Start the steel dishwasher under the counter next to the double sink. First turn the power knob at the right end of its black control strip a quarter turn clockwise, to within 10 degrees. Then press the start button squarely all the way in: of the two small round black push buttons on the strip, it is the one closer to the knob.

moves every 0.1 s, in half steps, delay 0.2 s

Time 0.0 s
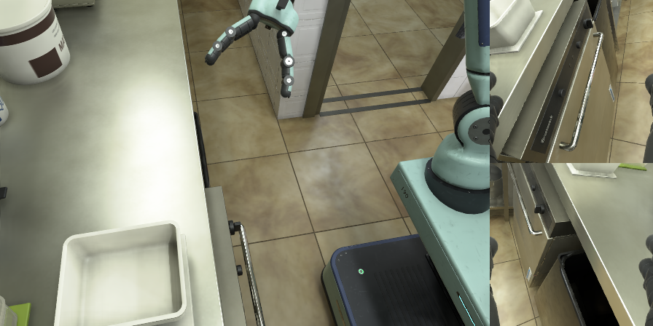C554 R510630404462554425408470525153t500408677i515590678m485590678e614560429 L545646256442548566582533547152t500592677i515409678m485409678e650556234

hold
R502510494495504492500t500504500i500497500m500497500
R503524486486508480500t500507500i500493500m500493500
R503542475476512468500t500510500i500490500m500490500
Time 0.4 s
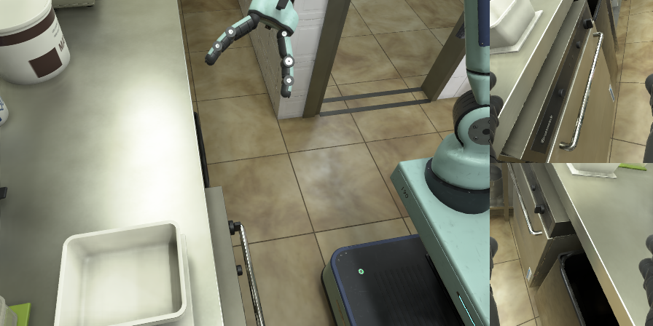C554 R510630404462554425408471525153t500408677i515590678m485590678e614560429 L545646256442548566582533547152t500592677i515409678m485409678e650556234

R505554468467516456500t500510500i500489500m500489500
R507558462465518449500t500509500i500489500m500489500
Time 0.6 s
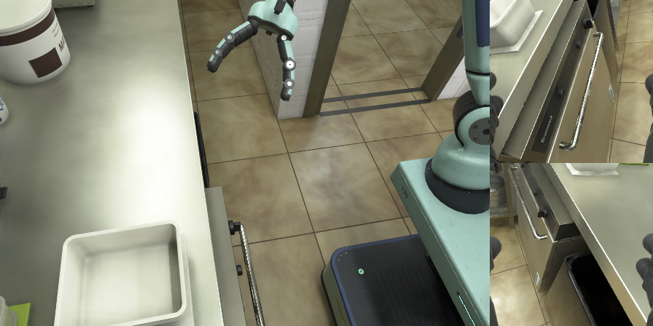C554 R510633402465553423406481530149t500414677i515585679m485585679e613560429 L545646256442548566582533547152t500592677i515409678m485409678e650556234

R508556460467516445500t500508500i500489500m500489500
R508554460469516446500t500506499i500490499m500490499
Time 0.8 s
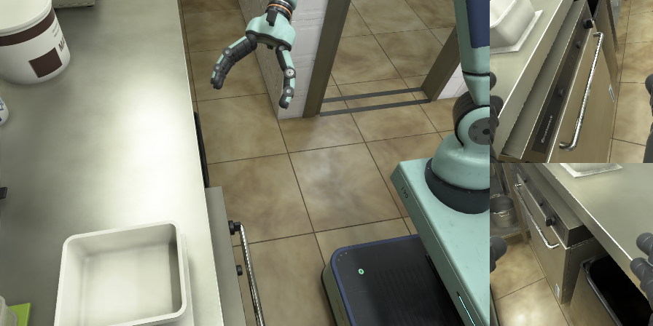C554 R511639398468548418407502537136t500420677i515578679m485578679e609563431 L545646256442548566582533547152t500592677i515409678m485409678e650556234

R510554461469518444500t500506499i500490499m500489499
R510552461471518445500t500506500i500489500m500489500
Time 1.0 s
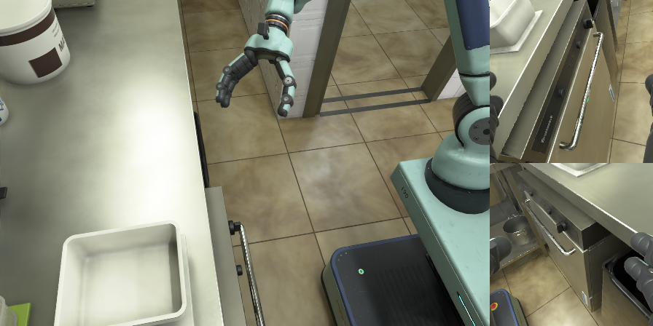C554 R512645393473544414412525541124t500425677i515571679m485571679e604566432 L545646256442548566582533547152t500592677i515409678m485409678e650556234

R510550461472520443500t500507500i500489500m500489500
R510550461474520444500t500508500i500488500m500489500
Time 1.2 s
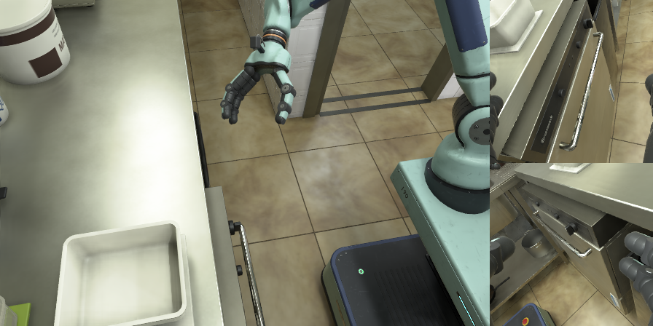C554 R513650389475539411423548542114t500428676i515565678m485565678e599569433 L545646256442548566582533547152t500592677i515409678m485409678e650556234

R510546461474520444500t500509500i500488500m500488500
R510544461474522444500t500509500i500488500m500488500
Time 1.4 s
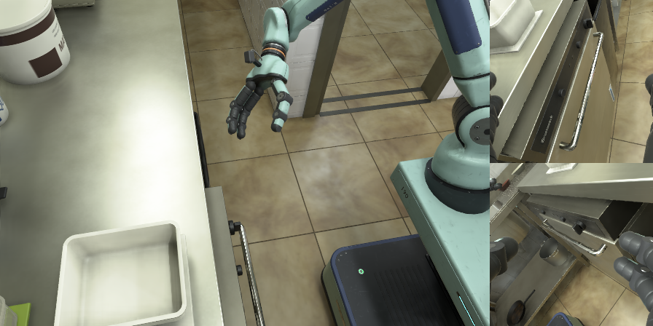C554 R514656385476534409438567541104t500432677i515559678m485558678e595571433 L545646256442548566582533547152t500592677i515409678m485409678e650556234

R510542461473524445500t500509500i500488500m500488500
R512540462473526445500t500509500i500488500m500488500
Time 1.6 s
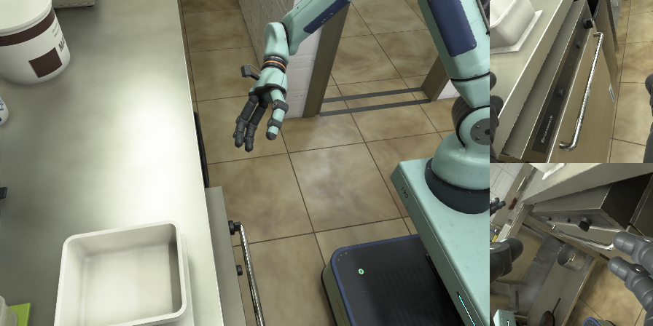C554 R515661380476530408457582538092t500438677i515552678m485552678e591574433 L545646256442548566582533547152t500592677i515409678m485409678e650556234

R512538462473528445500t500509500i500488500m500488500
R512536462472528447500t500509500i500489500m500489500
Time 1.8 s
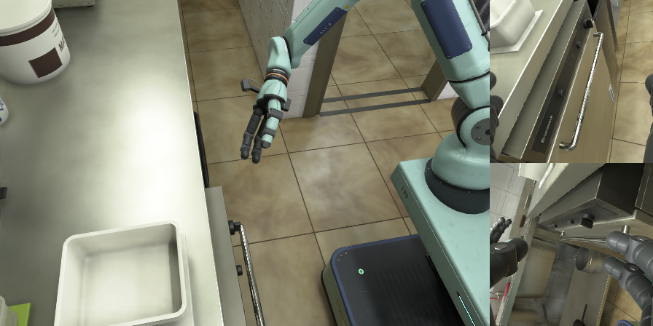C554 R516665376473525407478592531079t500443677i515545678m485545678e588576432 L545646256442548566582533547152t500592677i515409678m485409678e650556234

R511532464470528449500t500510500i500495500m500495500
R511532464469530450500t500511500i500495500m500495500
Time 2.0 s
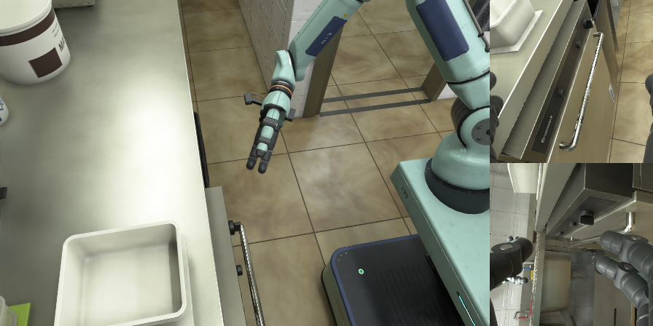C554 R516668373470522407495597525070t500447677i515540678m485540678e585578432 L545646256442548566582533547152t500592677i515409678m485409678e650556234

R509530463467532452500t500512500
R511528464466532453500t500507500i500499500m500499500
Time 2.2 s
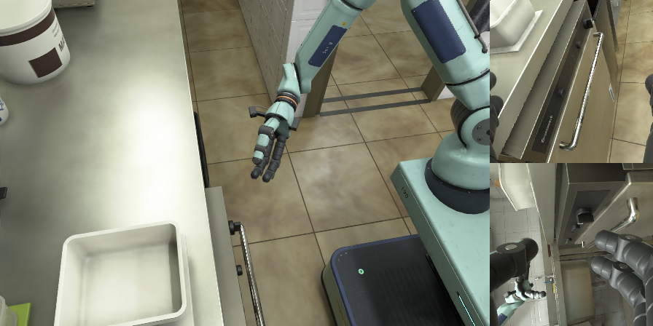C554 R518672368462517409521597509058t500454677i515534678m485534678e583580431 L545646256442548566582533547152t500592677i515409678m485409678e650556234

R510526465463534457500t500507499i500493499m500493499
R510524465460534458500t500501500i500499500m500499500
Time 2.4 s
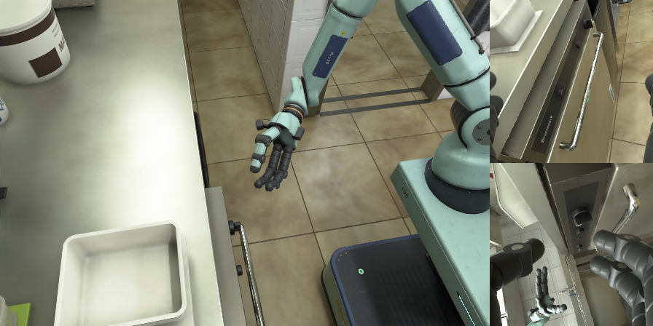C554 R518675365456514411534594498051t500459677i515532678m485532678e580582430 L545646256442548566582533547152t500592677i515409678m485409678e650556234

R509524465459534460500t500504500
R509520463458534463500t500507499i500497499m500497499
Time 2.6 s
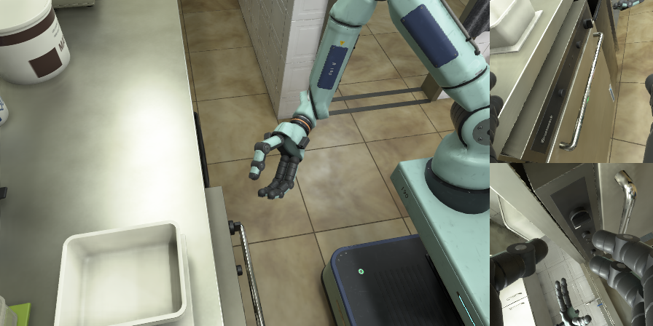C554 R519678361445508417550583475044t500464676i515530678m485530678e577585430 L545646256442548566582533547152t500592677i515409678m485409678e650556234

R509518465455534465500t500503500i500502500m500502500
R506518466452534468500
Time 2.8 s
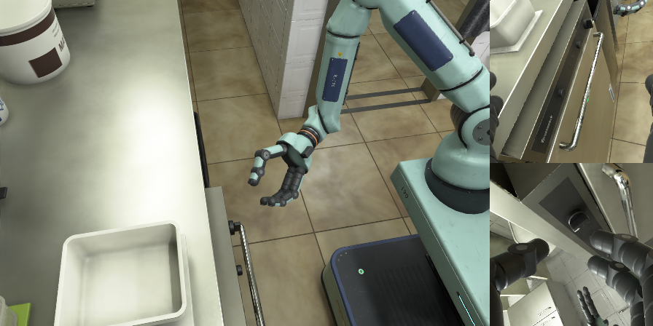C554 R520680357436504423557570457042t500465677i515530678m485530678e573589429 L545646256442548566582533547152t500592677i515409678m485409678e650556234

R507516464451536471500
R507514464449536475500
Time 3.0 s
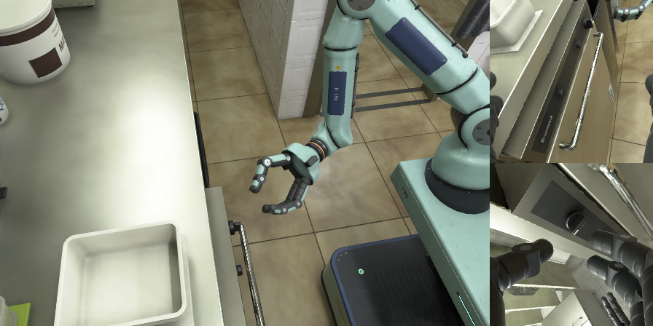C554 R520681354429501429558558443037t500469676i515529677m485529677e568595429 L545646256442548566582533547152t500592677i515409678m485409678e650556234

R506512466448534479500t500499500
R504510472452530485500
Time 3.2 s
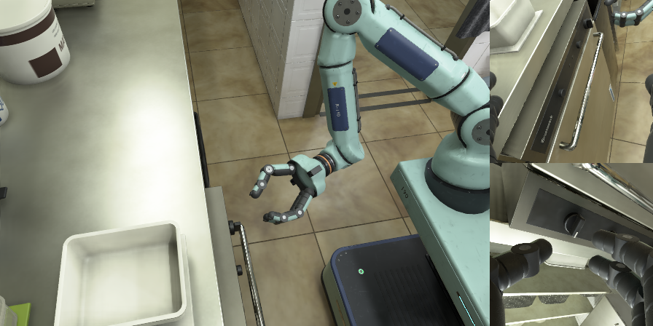C554 R521684350419496442554535423041t500468676i515531678m485531678e562604428 L545646256442548566582533547152t500592677i515409678m485409678e650556234

R502506477461522490500
R501502485474514495500
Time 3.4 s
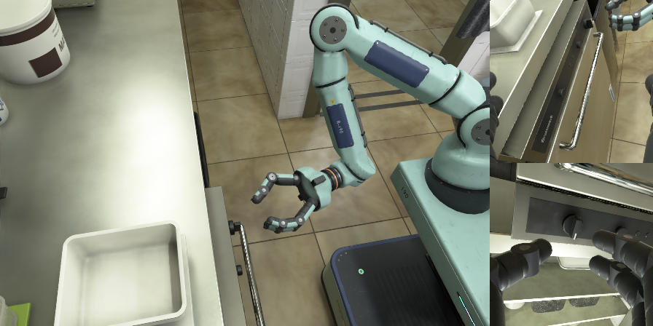C554 R521685347412493453545515412042t500467676i515531678m485531678e556616427 L545646256442548566582533547152t500592677i515409678m485409678e650556234

hold
hold
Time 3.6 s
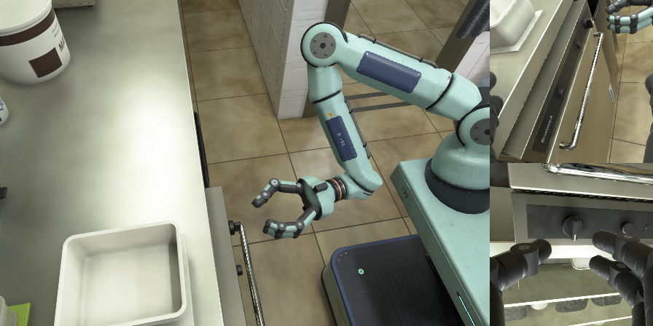C554 R521685345408490461539502408042t500467676i515531678m485531678e553627426 L545646256442548566582533547152t500592677i515409678m485409678e650556234

R500500500500500500500
hold
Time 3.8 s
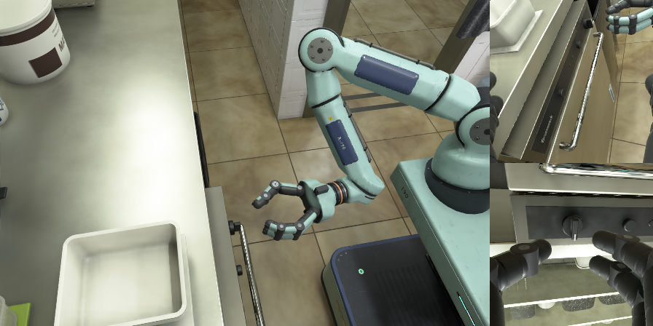C554 R521685344408490463537500407042t500467676i515531678m485531678e552631426 L545646256442548566582533547152t500592677i515409678m485409678e650556234

hold
R484498486506512496500t500503500i500497500m500497500
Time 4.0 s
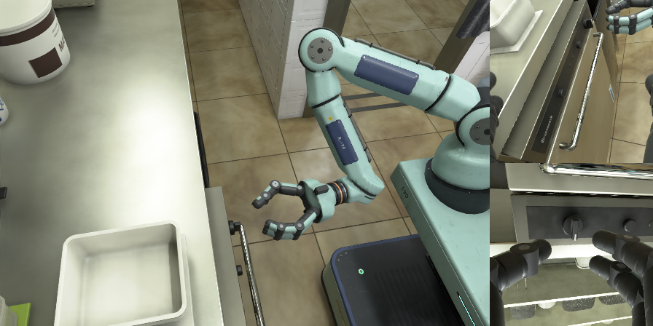C554 R521685344408490463537500407042t500467676i515531678m485531678e552631426 L545646256442548566582533547152t500592677i515409678m485409678e650556234

R467498473511524493500t500507500i500494500m500494500
R458496463512526491500t500510500i500491500m500491500
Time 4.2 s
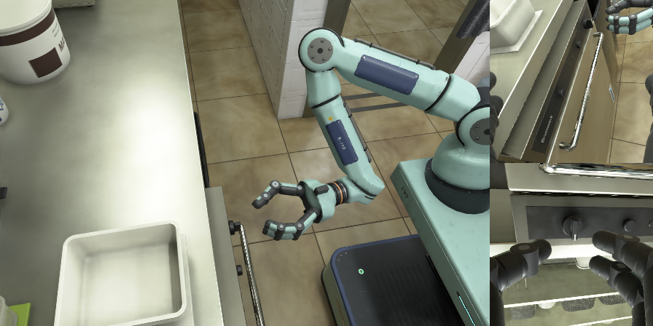C554 R520685344407490464536500407042t500467676i515531678m485531678e552631426 L545646256442548566582533547152t500592677i515409678m485409678e650556234

R458498470512524490500t500502500i500499500m500499500
R463498478507516492500t500510497i500492498m500492498
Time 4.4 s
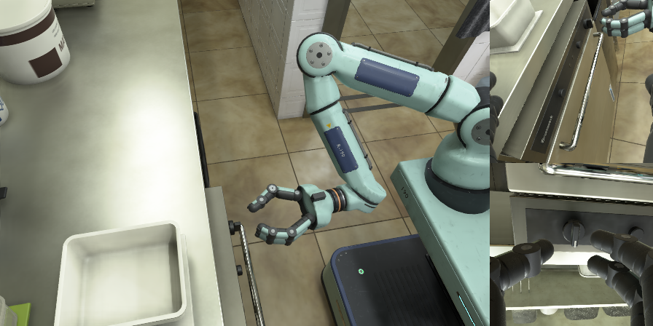C554 R517685342405493470530503405037t500469676i515529678m485529678e550631421 L545646256442548566582533547152t500592677i515409678m485409678e650556234

R471498485504508495500t500501500i500499500m500499500
R479498492t500504501i500496501m500496501
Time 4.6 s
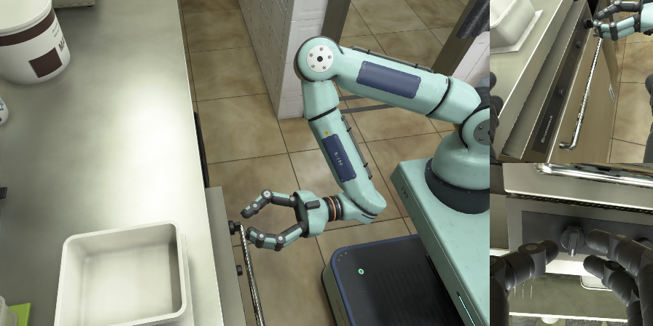C554 R512685339402498479521506402028t500475676i515525678m485525678e548630414 L545646256442548566582533547152t500592677i515409678m485409678e650556234

R488498498i500498501m500498501
R496500501500500500500t500508498i500494499m500494499
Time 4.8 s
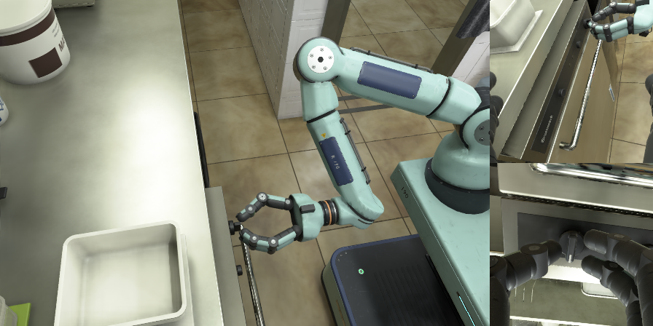C554 R509685337402500482518507402022t500478675i515523677m485523677e548629412 L545646256442548566582533547152t500592677i515409678m485409678e650556234

Rt500501500i500499500m500499500
Rt500499500i500499500m500499500
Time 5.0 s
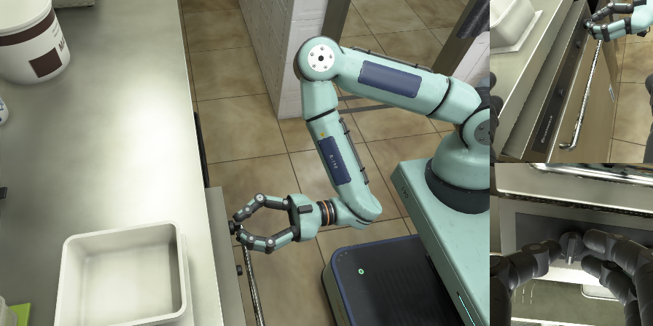C554 R508685337402500482518507402022t500478677i515522678m485522678e548629413 L545646256442548566582533547152t500592677i515409678m485409678e650556234

Ri500501501m500501501
Rt500501500i500499500m500499500
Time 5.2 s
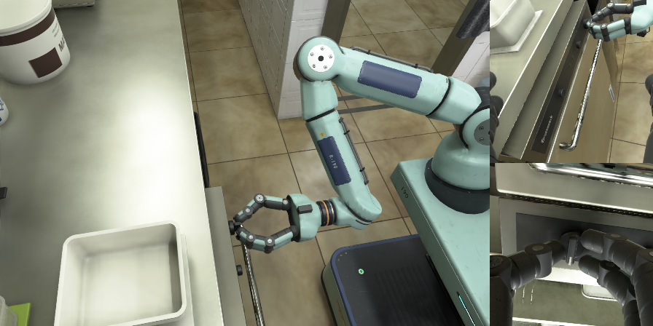C554 R508685337402500482517507402015t500482675i515519677m485519677e548629413 L545646256442548566582533547152t500592677i515409678m485409678e650556234

R500500500496500499500t500504500i500496500m500496500
R500500500492500499500i500495500m500495500
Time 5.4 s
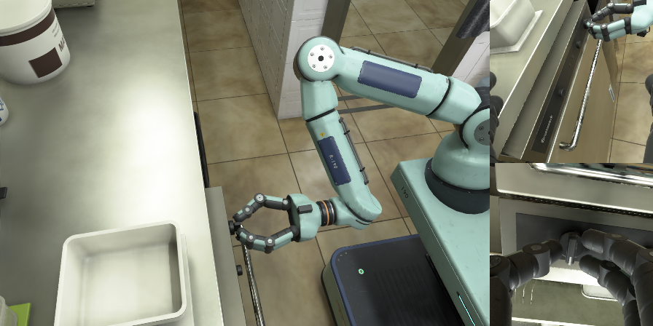C554 R508685337402500482518507402019t500479676i515520678m485520678e548629413 L545646256442548566582533547152t500592677i515409678m485409678e650556234

R500500500490500498500t500504500
R500500500488500498500t500504500i500495500m500495500
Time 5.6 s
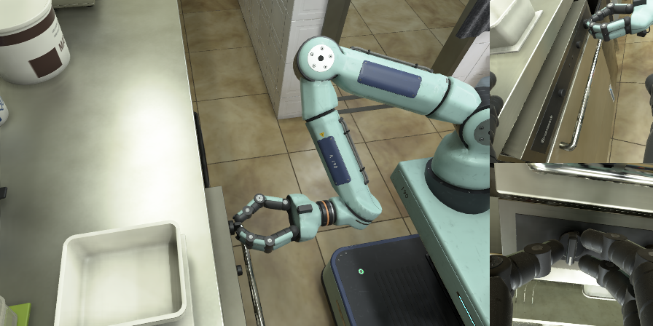C554 R508685337402500482518505402014t500482676i515518678m485518678e548629413 L545646256442548566582533547152t500592677i515409678m485409678e650556234

R500500500472500494500t500504500i500495500m500495500
R500500500450500490500t500499500i500495500m500495500
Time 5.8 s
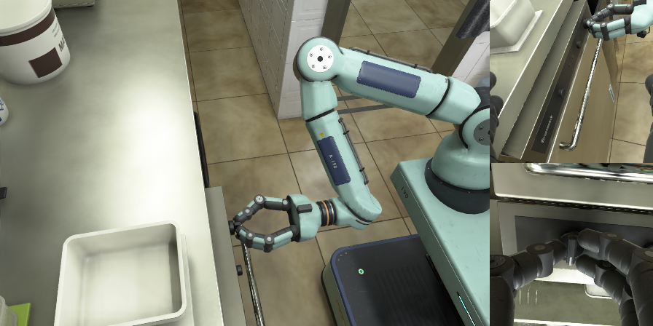C554 R508685337402500483517501402010t500484676i515516678m485516678e548630413 L545646256442548566582533547152t500592677i515409678m485409678e650556234

R500500500424500485500i500498500m500500499
R498500499404500482500t500505498i500497498m500496498
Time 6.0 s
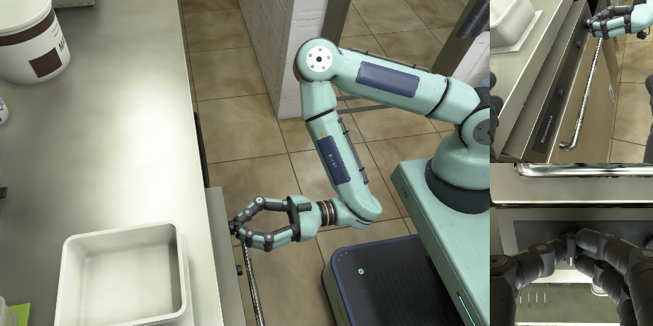C554 R508685337402500483517488402007t500484677i515513678m485515679e548632415 L545646256442548566582533547152t500592677i515409678m485409678e650556234

R497500501396500481500t500511496i500495497m500493497
R499500502396500481500t500514495i500492496m500490496
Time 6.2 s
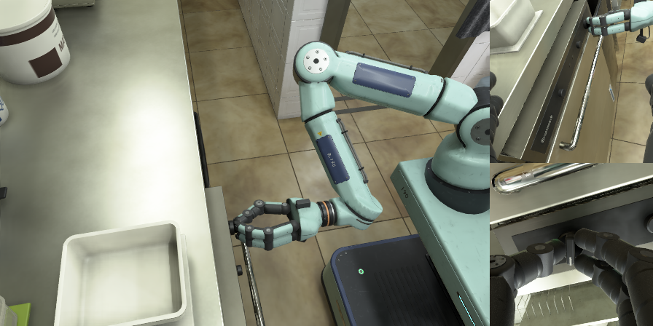C554 R508685337402501483516458410009t500483677i515512678m485515679e549638419 L545646256442548566582533547152t500592677i515409678m485409678e650556234

R500500500398498482500
R500500500402498483500t500511496m500489496
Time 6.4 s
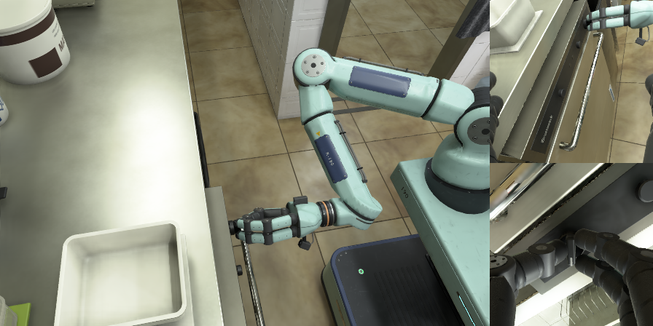C554 R507685337401501483511427433006t500485676i515512678m485515678e551647425 L545646256442548566582533547152t500592677i515409678m485409678e650556234

R502500501416500484500
R502500501434500489500
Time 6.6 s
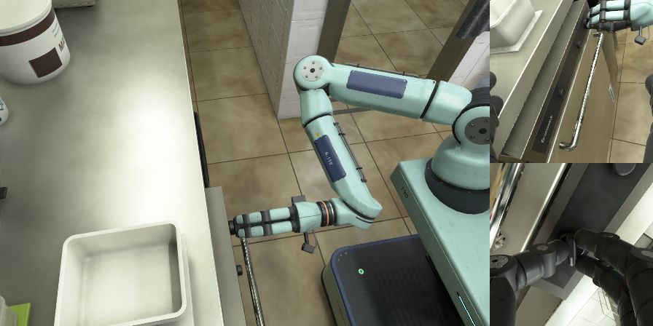C554 R507685337402500483506407465005t500486676i515512677m485515678e553656430 L545646256442548566582533547152t500592677i515409678m485409678e650556234

R499500502460498494500
hold
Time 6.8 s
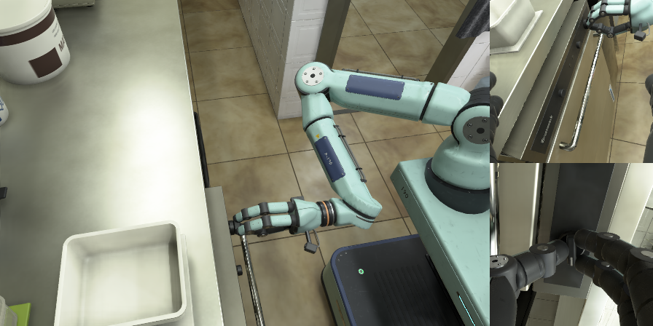C554 R507685337401501483501400493005t500486676i515512677m485514678e556664433 L545646256442548566582533547152t500592677i515409678m485409678e650556234

R500500500498500499500
hold
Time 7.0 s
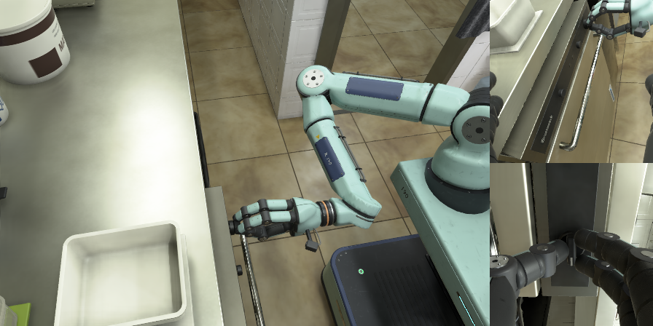C554 R507685337402500482499400505005t500486676i515512677m485514678e558668434 L545646256442548566582533547152t500592677i515409678m485409678e650556234

hold
R504500501t500509496i500493497m500491497
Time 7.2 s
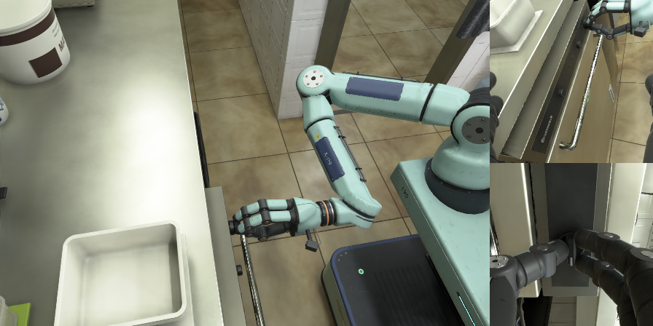C554 R507685337402500482499400505005t500486676i515512677m485514678e558668435 L545646256442548566582533547152t500592677i515409678m485409678e650556234

R508500501t500504499i500497499m500496499
R521498495t500499500i500501500m500500499
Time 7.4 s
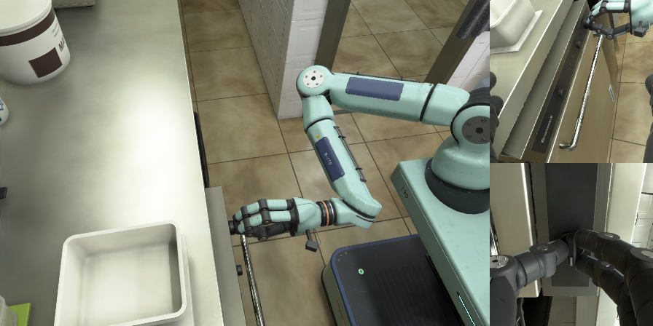C554 R507685337402500482499400505005t500486676i515512677m485514678e558668435 L545646256442548566582533547152t500592677i515409678m485409678e650556234

R536494483m500501500
R539484457502500501500i500501500
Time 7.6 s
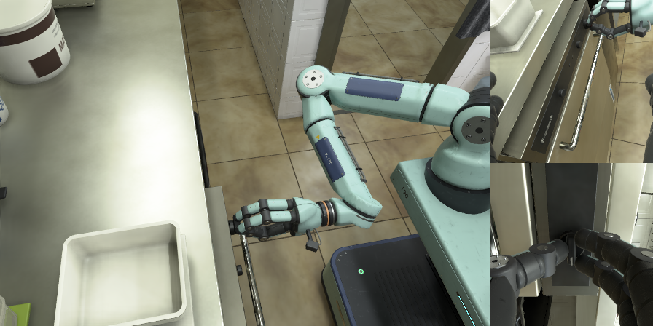C554 R508685337402500483499400505006t500485677i515512678m485515679e558668434 L545646256442548566582533547152t500592677i515409678m485409678e650556234

R531478433506500502500t500497500i500504500m500504500e475534423
R521474418506500502500t500493500i500507500m500506500e471526404
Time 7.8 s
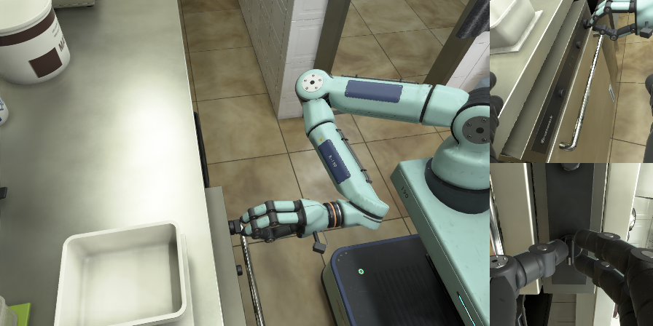C554 R512684334402500482499400505006t500485676i515513678m485514678e557670433 L545646256442548566582533547152t500592677i515409678m485409678e650556234

R514474416506500502500t500490500i500510500m500509500e472516401
R505478429t500489500i500512500m500511500
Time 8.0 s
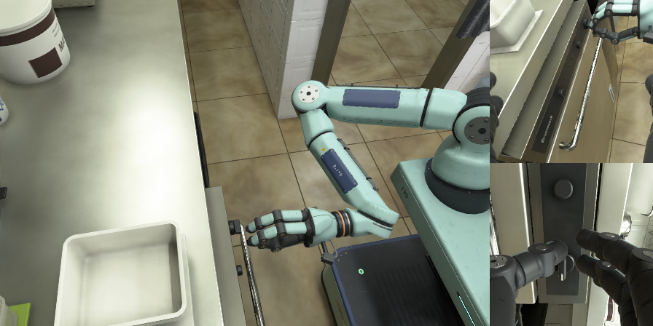C554 R515682326402500482499400503009t500484676i515514678m485516678e555673425 L545646256442548566582533547152t500592677i515409678m485409678e650556234

R496486452t500492500m500508500
R496492477500500500500
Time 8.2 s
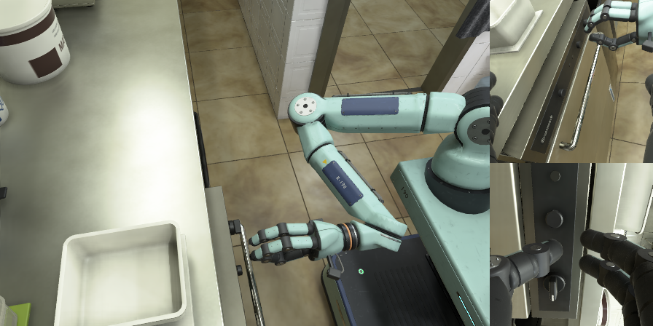C554 R516679317402500482500400501021t500477676i515520678m485521678e551675414 L545646256442548566582533547152t500592677i515409678m485409678e650556234

hold
hold
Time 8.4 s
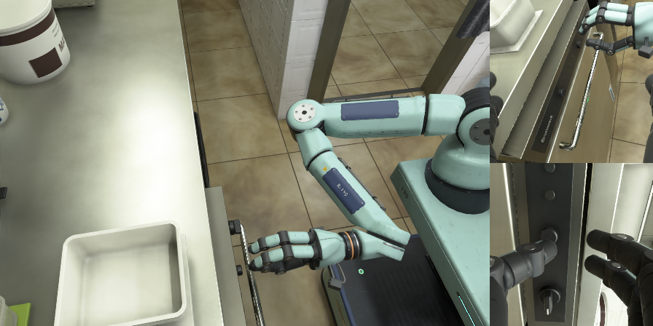C554 R515678313402500482500400501032t500472677i515526678m485527678e550675408 L545646256442548566582533547152t500592677i515409678m485409678e650556234

hold
hold
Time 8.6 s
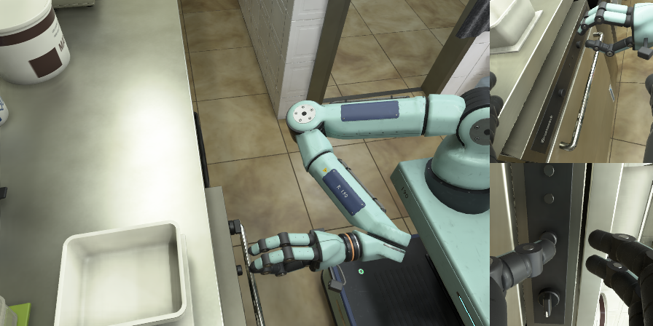C554 R515677313402500482500400500034t500471677i515527678m485528678e550675407 L545646256442548566582533547152t500592677i515409678m485409678e650556234

hold
hold
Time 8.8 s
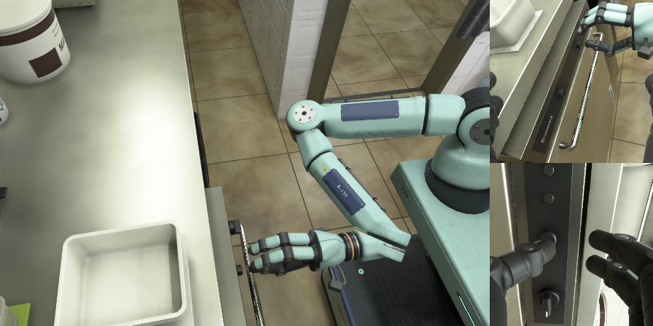C554 R515677313402500482500400500034t500471677i515527678m485528678e550675407 L545646256442548566582533547152t500592677i515409678m485409678e650556234

hold
hold
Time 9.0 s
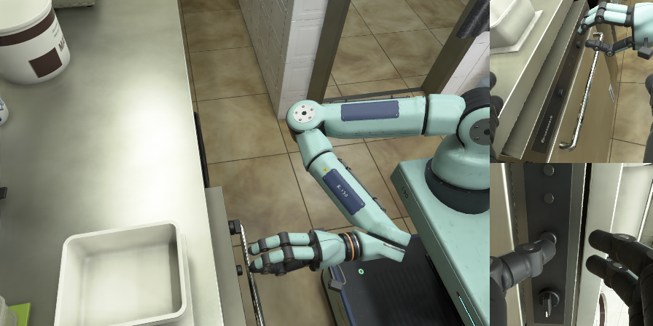C554 R515677313402500482500400500034t500471677i515527678m485528678e550675407 L545646256442548566582533547152t500592677i515409678m485409678e650556234

hold
hold
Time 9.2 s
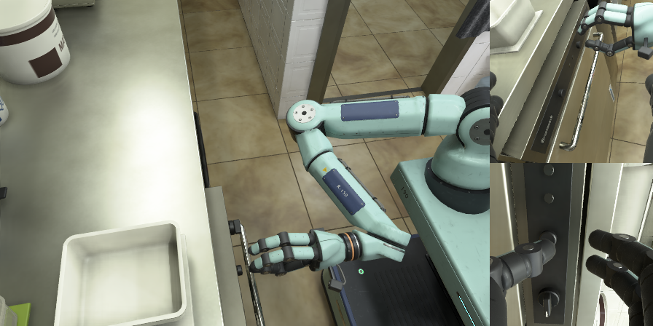C554 R515677313402500482500400500034t500471677i515527678m485528678e550675407 L545646256442548566582533547152t500592677i515409678m485409678e650556234

hold
hold
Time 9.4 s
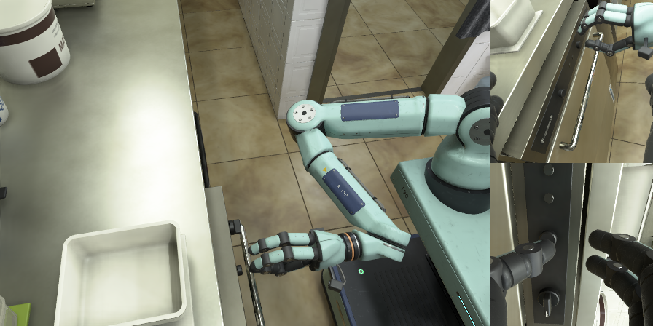C554 R515677313402500482500400500034t500471677i515527678m485528678e550675407 L545646256442548566582533547152t500592677i515409678m485409678e650556234

hold
hold
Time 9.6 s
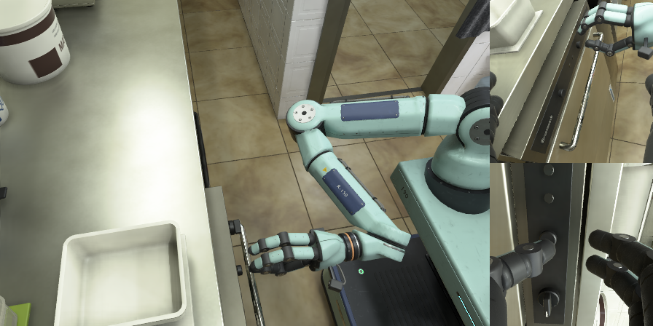C554 R515677313402500482500400500034t500471677i515527678m485528678e550675407 L545646256442548566582533547152t500592677i515409678m485409678e650556234

hold
hold
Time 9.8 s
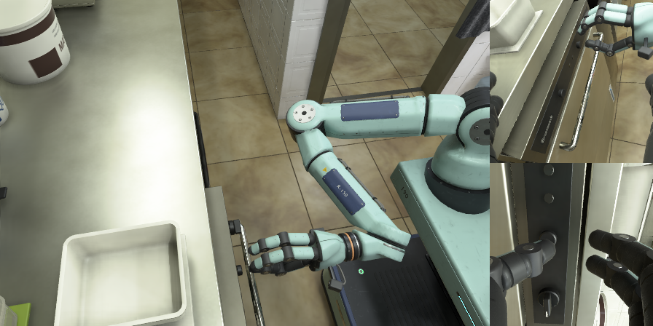C554 R515677313402500482500400500034t500471677i515527678m485528678e550675407 L545646256442548566582533547152t500592677i515409678m485409678e650556234

hold
hold
